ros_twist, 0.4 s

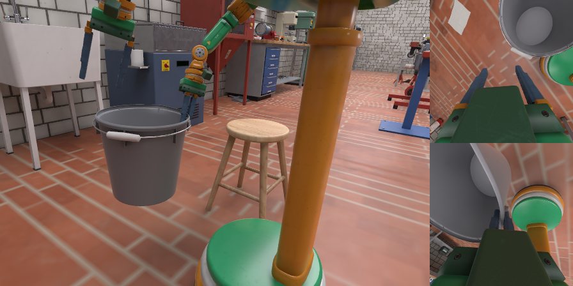R 323 -5 553, -6 39 -92, -53 -80 -30, 8. L 331 274 716, 29 13 -95, -54 -80 -28, 64. Camera -214 631 796, 51 -78 -35, -83 -56 4

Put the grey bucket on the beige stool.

right_twist: {linear: {x: 0.000, y: 0.002, z: 0.019}, angular: {x: 0.00, y: 0.00, z: 0.00}}
right_gripper: {position: 0.000}
left_twist: {linear: {x: 0.001, y: 0.000, z: 0.018}, angular: {x: 0.00, y: 0.00, z: 0.00}}
left_gripper: {position: 0.064}
